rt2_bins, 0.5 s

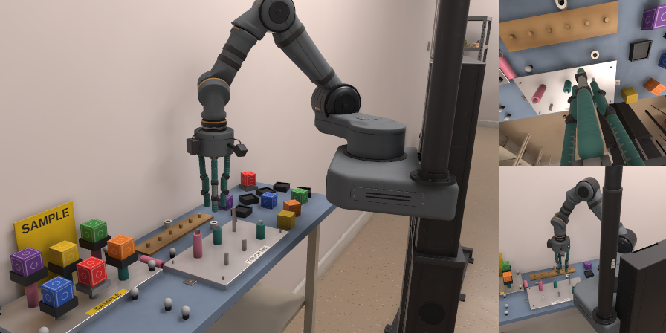R 453 76 99, 0 1 -100, 34 -94 0, 34. Base. Camera 46 1133 543, 27 -92 -29, -96 -28 0

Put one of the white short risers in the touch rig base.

0 145 92 91 128 128 128 188 128 128 128
